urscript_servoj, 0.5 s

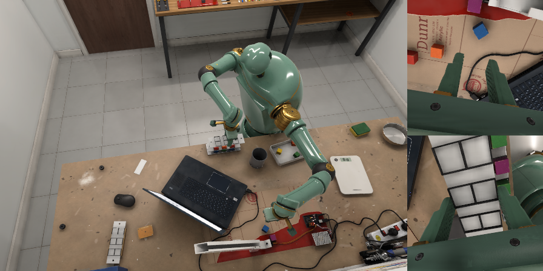R joints 129 -18 -88 74 -108 112 73, 427 171 923, 2 0 -100, -29 -96 0, 57. L joints 123 88 -85 83 142 -140 -60, 445 609 911, 0 0 -100, 95 -30 0, 31. Torso joints 141. Base. Camera 838 717 2036, -23 -47 -85, -90 44 0
servoj([2.2533, -0.3159, -1.5307, 1.2866, -1.8893, 1.9529, 1.2713]) # right
rq_move(122) # right
servoj([2.1482, 1.5343, -1.4836, 1.4399, 2.4754, -2.4413, -1.0399]) # left
rq_move(184) # left
set_torso([0.141])
set_base([0.000, 0.000, 0.0000])

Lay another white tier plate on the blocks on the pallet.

servoj([2.2270, -0.3064, -1.5386, 1.3150, -1.9014, 1.9267, 1.2988]) # right
rq_move(146) # right
servoj([2.1481, 1.5349, -1.4833, 1.4391, 2.4754, -2.4418, -1.0411]) # left
